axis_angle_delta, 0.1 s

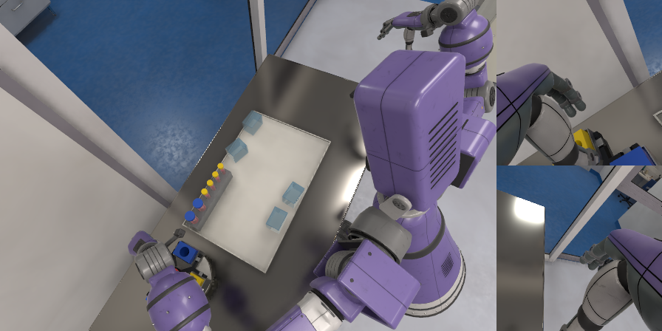R 323 -517 283, 0 0 -100, 96 -27 0, 96, tips 15 -12 123, 21 106 124, 4 106 125, -12 107 122. L 506 462 192, 0 1 -100, -98 -19 0, 53, tips 15 -12 125, 24 -80 126, 7 -80 126, -10 -42 60. Base. Camera 150 319 1030, 34 -25 -91, -76 -64 -11

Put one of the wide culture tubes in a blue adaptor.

right position: 0.0 0.0 0.0; thumb: 0.0 0.0 0.0; index: 0.0 0.0 0.0; middle: 0.0 0.0 0.0; ring: 0.0 0.0 0.0
left position: 1.0 -6.5 -0.7; rotation: -0.36 0.03 -0.93 1.9; gripper: 5.4; thumb: 0.0 0.0 0.0; index: 0.0 -0.1 0.0; middle: 0.0 -0.1 0.0; ring: 0.0 0.1 0.5
base: 0.0 0.0 0.0
